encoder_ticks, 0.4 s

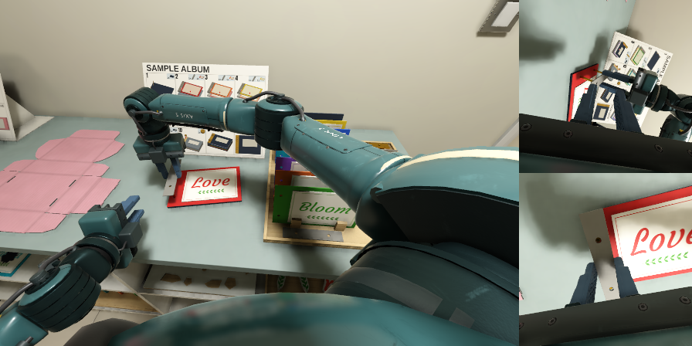R joints 81 13 -82 54 -101 89 -110, 594 -97 64, 0 0 -100, -49 -87 0, 27. L joints 51 37 -79 124 -5 -56 -21, 482 10 109, 81 -47 -34, 30 -18 94, 26. Torso joints 352. Base. Head -36 44. Camera 96 -48 484, 58 -42 -70, -59 -81 0
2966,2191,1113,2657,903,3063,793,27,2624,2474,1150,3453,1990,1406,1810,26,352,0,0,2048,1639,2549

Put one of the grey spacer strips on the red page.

2963,2193,1112,2660,903,3061,794,17,2624,2475,1150,3453,1990,1406,1810,26,352,0,0,2048,1640,2549
